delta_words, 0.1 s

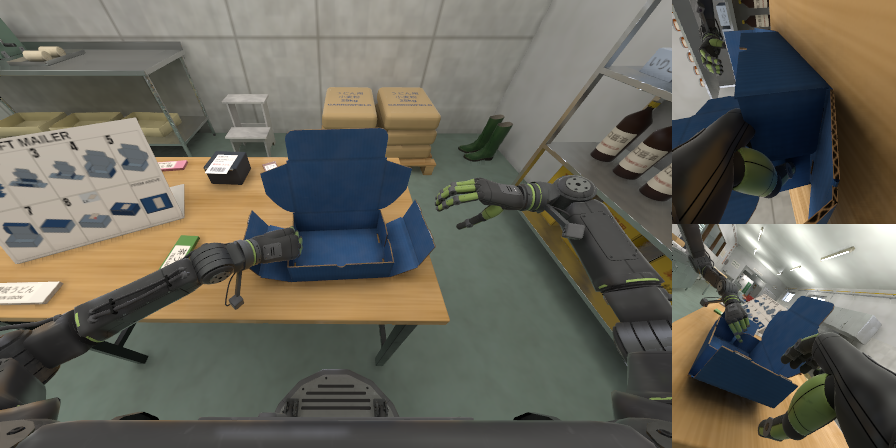R 284 398 375, -63 77 10, -76 -64 13, 75, tips 15 2 125, 21 92 126, 4 93 125, -12 93 122, -28 91 108. L -117 497 374, 10 58 81, -99 9 6, 0, tips 15 -42 122, 17 -53 124, 6 -45 63, -10 -43 56, -22 -42 51. Base. Head 0 49. Camera 537, 0 75 66, 100 0 0

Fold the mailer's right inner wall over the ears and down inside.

R left 11 down 42 away 6 tipaway 1 cw 2 tipleft 5 close 17t500508500i500490500m500488500r500489500l500494501 L left 1 down 6 near 1 tipaway 1t505468481i509538473m500501501r500500500l500500500 B500500500
